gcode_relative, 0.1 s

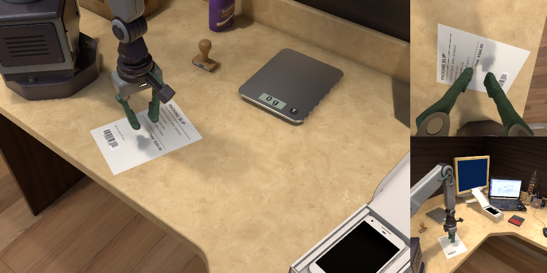R 218 -248 50, 0 -1 -100, -92 -39 0, 24. Camera 269 -914 693, 8 68 -73, 99 -12 -1

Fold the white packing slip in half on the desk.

G91 G1 X0.0 Y-0.6 Z-8.0
